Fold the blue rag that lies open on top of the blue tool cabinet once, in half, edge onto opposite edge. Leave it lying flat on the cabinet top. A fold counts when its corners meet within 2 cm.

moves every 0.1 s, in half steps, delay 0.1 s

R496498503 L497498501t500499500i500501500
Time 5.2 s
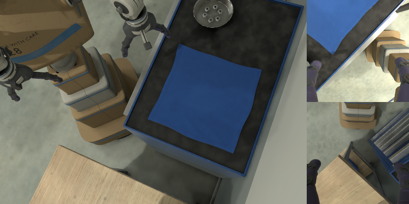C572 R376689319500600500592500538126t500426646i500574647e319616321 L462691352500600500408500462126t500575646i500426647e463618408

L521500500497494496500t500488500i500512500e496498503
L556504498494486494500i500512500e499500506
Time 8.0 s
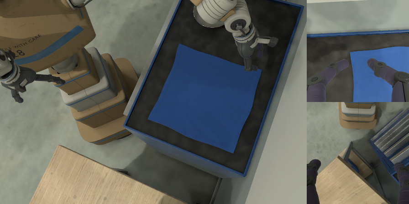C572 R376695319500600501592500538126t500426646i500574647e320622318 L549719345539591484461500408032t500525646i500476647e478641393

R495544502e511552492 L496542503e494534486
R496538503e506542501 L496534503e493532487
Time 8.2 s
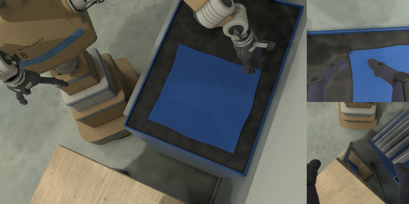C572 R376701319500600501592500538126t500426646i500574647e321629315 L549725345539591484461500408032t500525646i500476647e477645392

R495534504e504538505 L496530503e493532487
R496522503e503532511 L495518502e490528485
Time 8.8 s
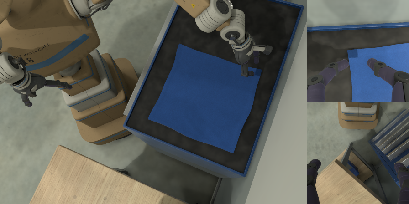C572 R376707319500600500592500538126t500426646i500574647e321638316 L548730346539591483461500408032t500525646i500476647e474650390

hold
L503518499
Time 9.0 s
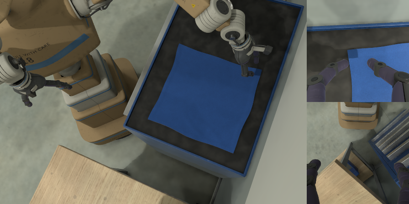C572 R376707319500600500592500538126t500426646i500574647e321638316 L548730346539591484461500408032t500525646i500476647e474650390

L505538498
L506542497
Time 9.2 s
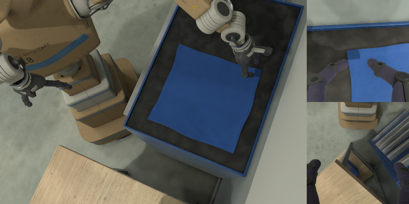C572 R376707319500600500592500538126t500426646i500574647e321638316 L549733345539591484461500408032t500525646i500476647e475651389

L505536496
L504530497
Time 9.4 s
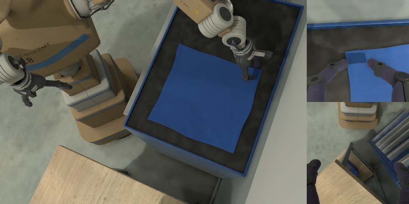C572 R376707319500600500592500538126t500426646i500574647e321638316 L550738345539591484461500408032t500525646i500476647e477654388

L501526498
R496498503 L498514499
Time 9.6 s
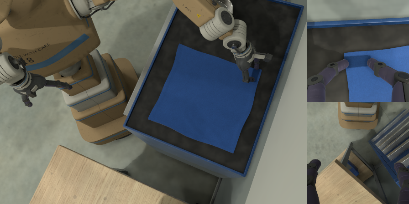C572 R376707319500600500592500538126t500426646i500574647e321638316 L551742344539591484461500408032t500525646i500476647e478656387

hold
hold
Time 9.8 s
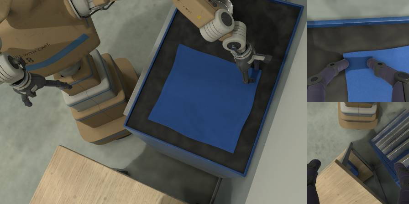C572 R376707319500600500592500538126t500426646i500574647e321638316 L551743344539590484461500408032t500524646i500476647e478657386

Lt500501500
hold
L496504503
L496508503i500499500
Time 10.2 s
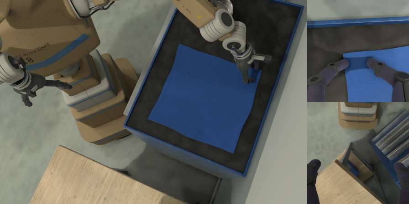C572 R376707319500600500592500538126t500426646i500574647e321638316 L551743344539590483461500408032t500524646i500476646e478658386

hold
hold
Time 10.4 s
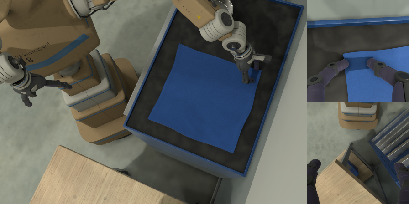C572 R376707319500600500592500538126t500426646i500574647e322638316 L551743344540590483461500408032t500524646i500476646e478658386

Lt500502501
hold
Lt500497501i500503501
L496506500
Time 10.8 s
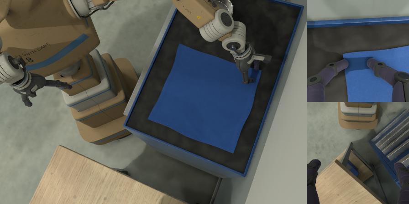C572 R376707319500600500592500538126t500426646i500574647e322638316 L551743344540590483461500408032t500524646i500475646e478658386

L495506497t500495500i500504501
L494506494t500495500i500504500
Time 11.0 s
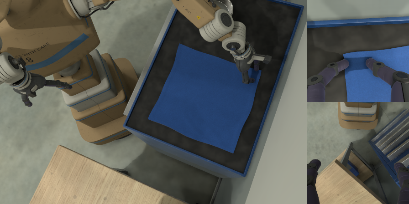C572 R376707319500600500592500538126t500426646i500574647e322638316 L551743343540590483461500408028t500522646i500477646e478658386

L492506493t500495500i500510500
L492506493t500496500i500510500
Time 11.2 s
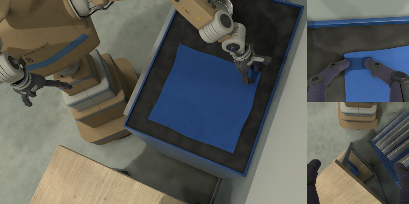C572 R376707319500600500592500538126t500426646i500574647e322638316 L551743342540590483461500408023t500518646i500478646e478658385

L492506493t500496500i500504500
L492506493t500496501i500504501
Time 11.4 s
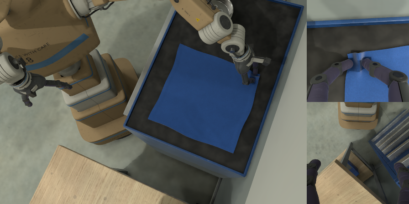C572 R376707319500600500592500538126t500426646i500574647e322638316 L550743342540590483461500408013t500515645i500485646e478658385

L492504493t500497501i500503501
Lt500497501
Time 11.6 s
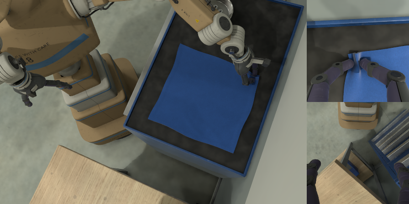C572 R376707319500600500592500538126t500426646i500574647e322638316 L550743341540590483461500408009t500511645i500486646e478658384

L496502500t500496500i500505500
L496488503t500496500i500499500
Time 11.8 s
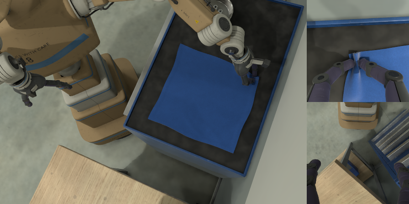C572 R376707319500600500592500538126t500426646i500574647e322638316 L550743340540590483461500408006t500509646i500487647e478658384

L498470504t500495500
L498450504t500495500
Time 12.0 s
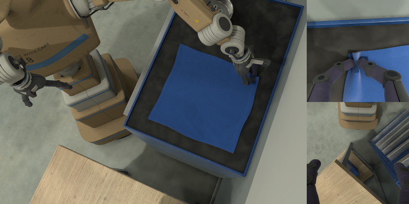C572 R376707319500600500592500538126t500426646i500574647e322638316 L550742340539591484461500408005t500508646i500486647e477658384

L495436502t500495500i500501500
L486428497t500495498i500509497
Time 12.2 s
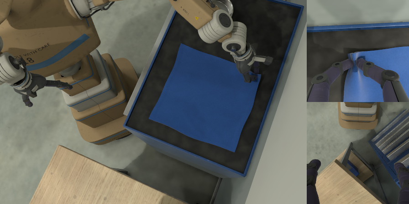C572 R376707319500600500592500538126t500426646i500574647e321638316 L550736340539591483461500408005t500505647i500484647e476655384

L479426489t500484490i500527487e488482501
L470430475499500497500t500474482i500541474e491486500
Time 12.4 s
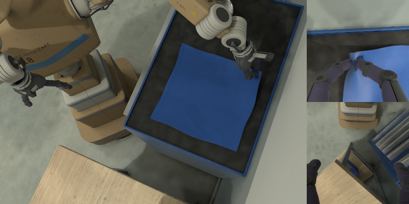C572 R376707319500600500592500538126t500426646i500574647e321638316 L549728340539590483461500408002t500504646i500485647e474652385

L461432463498500495500t500470479i500544470e486486492
L455442449497500494500e485490481
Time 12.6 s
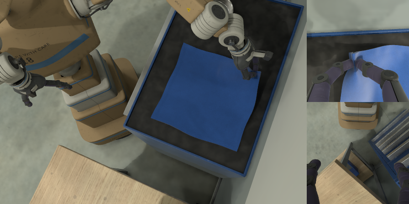C572 R376707319500600500592500538126t500426646i500574647e321638316 L546721336541590483461500408001t500503646i500486646e473650386

L452456438498500492500t500471480e490500472
L455474435498500492500e492508464
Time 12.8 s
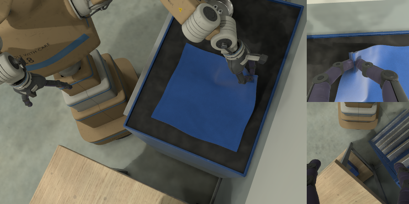C572 R376707319500600500592500538126t500426646i500574647e321638316 L541715330543588481461499408001t500503646i500486646e471648385

L462488439498500492500e493514462
L479494464
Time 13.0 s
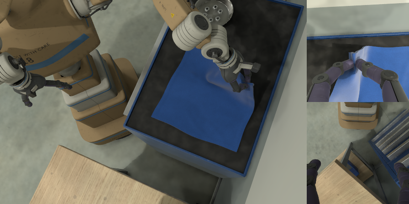C572 R376707319500600500592500538126t500426646i500574647e321638316 L537714323546587481461500408001t500503646i500486646e470648382

L491496488498500499500
hold
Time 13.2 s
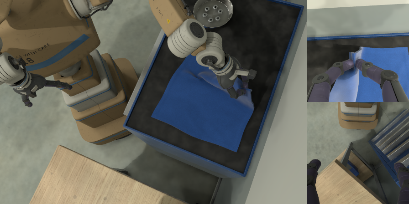C572 R376707319500600500592500538126t500426646i500574647e321638316 L535713319547586480461500408001t500503646i500486646e470649379

hold
hold
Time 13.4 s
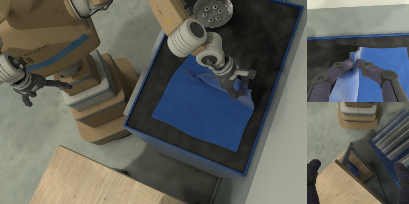C572 R376707319500600500592500538126t500426646i500574647e321638316 L535713319547586480461500408001t500503646i500486646e470649379

hold
L495496502
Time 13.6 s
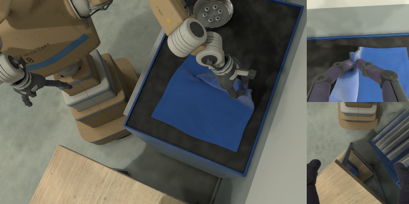C572 R376707319500600500592500538126t500426646i500574647e321638316 L535713319547586480461500408001t500503646i500486646e470649379

L494494503
hold
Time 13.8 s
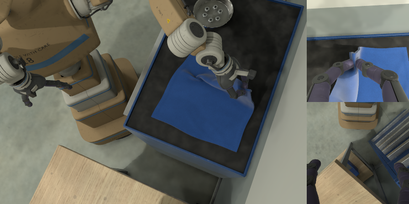C572 R376707319500600500592500538126t500426646i500574647e321638316 L535713319547586480461500408001t500503646i500486646e470649379

L496494503
L496496503
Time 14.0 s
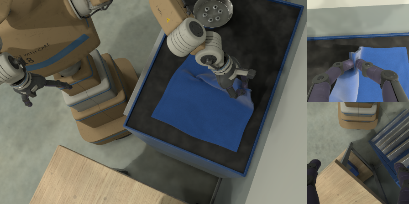C572 R376707319500600500592500538126t500426646i500574647e321638316 L535713320547586480461500408001t500503646i500486646e470648379

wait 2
L500500475497506494500e507516483
L502504446493510487500e506526472
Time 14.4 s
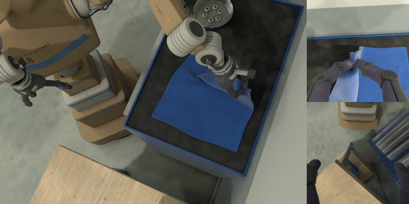C572 R376707319500600500592500538126t500426646i500574647e321638316 L535713320547586480461500408001t500503646i500486646e470648379

L500512432492512485500
L496520427491516484500
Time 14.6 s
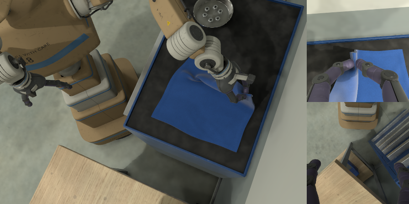C572 R376707319500600500592500538126t500426646i500574647e321638316 L536714314550583476458500409001t500503646i500486646e470651377

L489528433489516483500
L481540438489516483500
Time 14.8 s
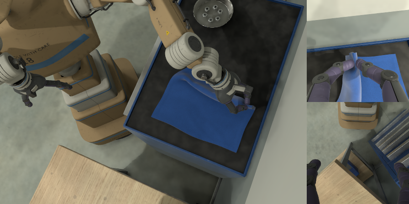C572 R376707319500600500592500538126t500426646i500574647e321638316 L536716305553580471453500412001t500503646i500486646e470653373

L481548447491514486500
L483556452492512489500
